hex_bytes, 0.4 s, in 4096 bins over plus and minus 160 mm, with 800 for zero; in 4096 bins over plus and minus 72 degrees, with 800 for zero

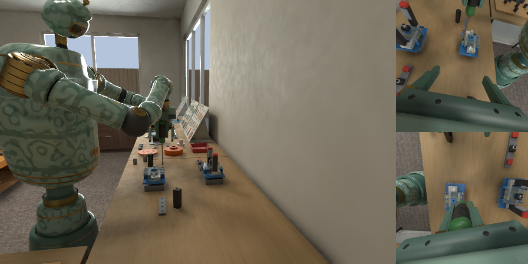R -154 218 1013, -4 99 10, 91 -1 40, 29. L -184 277 1187, 8 71 -70, -99 0 -11, 100. Base. Camera 1216, 0 20 98, 100 -1 0

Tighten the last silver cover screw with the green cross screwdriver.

80380888C7B2801AA5FFF800800800800800800173800800800
